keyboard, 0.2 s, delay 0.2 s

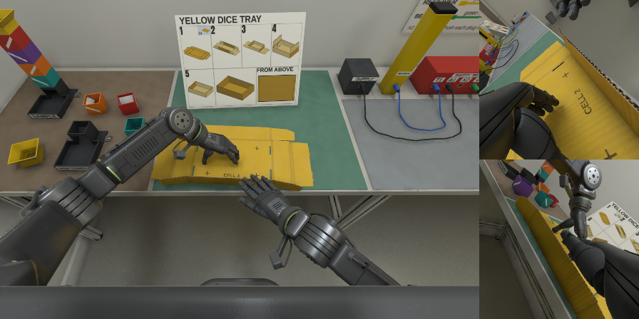R 52 564 205, -16 96 22, -54 -27 79, 24, tips 47 87 63, 22 121 81, 3 126 89, -15 122 82, -34 103 72. L -60 601 375, 2 100 -4, -100 2 -4, 81, tips 13 10 103, 18 -89 104, 3 -88 106, -11 -90 102, -24 -88 86. Base. Head 0 57. Camera 1425, 0 84 54, 100 0 0

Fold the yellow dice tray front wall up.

R> d10 r12 w35 k4 e3 l2 L> d5 r1 s3 k1 l1 middle 0 -1 0
